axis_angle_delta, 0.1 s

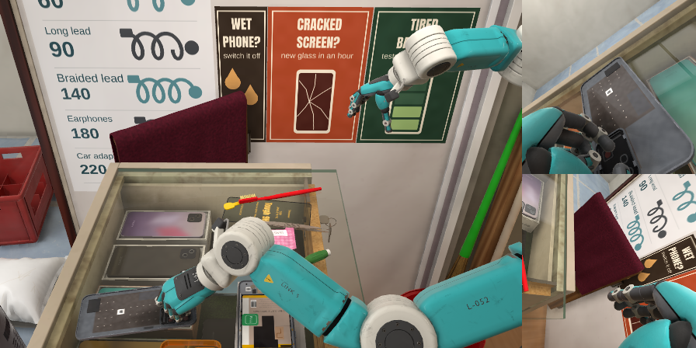R 409 15 1103, 0 0 -100, 100 0 0, 63, tips 10 -8 81, 14 69 82, 3 70 83, -8 70 80, -19 69 68. L 416 430 965, 24 -10 -96, -45 -89 -2, 5, tips 11 -20 72, 11 -42 73, 4 -29 48, -7 -27 43, -15 -26 39. Camera 14 676 1519, 58 -58 -58, -71 -71 0

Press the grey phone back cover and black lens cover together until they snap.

right position: 0.0 0.0 0.0; rotation: 0.79 -0.61 0.03 0.1
left position: 0.1 1.2 0.0; rotation: -0.50 0.86 0.07 0.8; gripper: 0.5; thumb: 0.0 0.0 0.0; index: 0.1 0.0 0.0; middle: 0.0 0.0 0.0; ring: 0.0 0.0 0.0; little: 0.0 -0.1 0.0
